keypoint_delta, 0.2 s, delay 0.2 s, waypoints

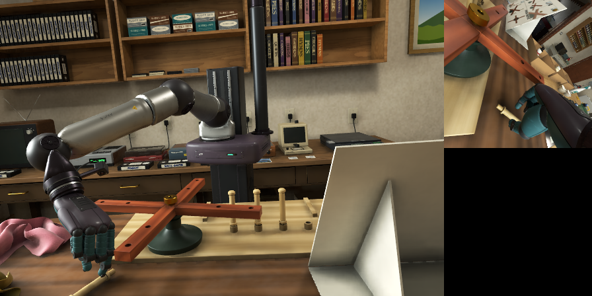R -257 306 516, -8 98 -15, 87 0 -49, 14, tips 15 26 125, 15 67 126, 6 44 74, -10 40 66, -21 39 60. Base. Camera 348, -1 19 98, 100 7 0

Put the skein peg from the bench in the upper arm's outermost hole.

R500523499496500503503500498t500500500i500500500m500500500r500500500l501500499 B500501500
